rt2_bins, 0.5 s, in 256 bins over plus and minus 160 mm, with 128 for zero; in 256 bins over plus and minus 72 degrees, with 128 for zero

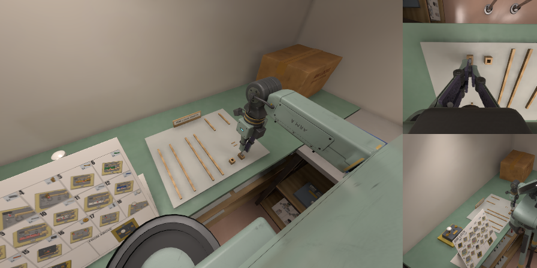R 442 -360 78, 0 0 -100, 0 100 0, 4. Base. Head -30 48. Camera 224 -39 540, 58 -34 -74, -50 -87 0

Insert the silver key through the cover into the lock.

0 128 128 139 128 128 128 255 128 128 128 128 128
